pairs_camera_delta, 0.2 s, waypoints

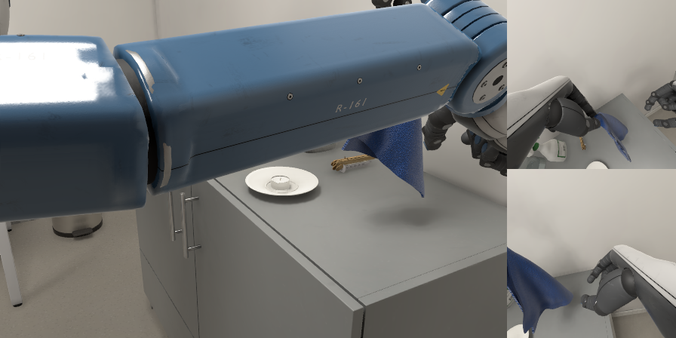R 276 -42 663, -9 35 93, 99 -6 12, 18, tips 21 39 177, 25 93 178, 6 62 106, -14 57 94, -30 56 85. L 218 -246 760, 6 97 25, -92 15 -36, 0, tips 22 -55 178, 24 -76 179, 9 -64 89, -14 -60 79, -31 -60 72. Camera 412, 0 -93 -37

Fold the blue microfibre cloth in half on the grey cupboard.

R: position x=+0 y=+0 z=+1 rotation rx=+0.0 ry=-0.2 rz=+0.0 grip=+1 thumb thumb_x=+0 thumb_y=+0 thumb_z=+0 index index_x=+0 index_y=+1 index_z=+0 middle middle_x=+0 middle_y=+0 middle_z=+0 ring ring_x=+0 ring_y=+0 ring_z=+0 little little_x=+0 little_y=+0 little_z=+0 | L: position x=+1 y=+1 z=+0 rotation rx=-0.1 ry=-0.2 rz=-0.1 thumb thumb_x=+0 thumb_y=-19 thumb_z=-6 index index_x=+2 index_y=+17 index_z=-6 middle middle_x=+0 middle_y=+1 middle_z=+1 ring ring_x=+0 ring_y=+0 ring_z=+0 little little_x=+1 little_y=+0 little_z=+0
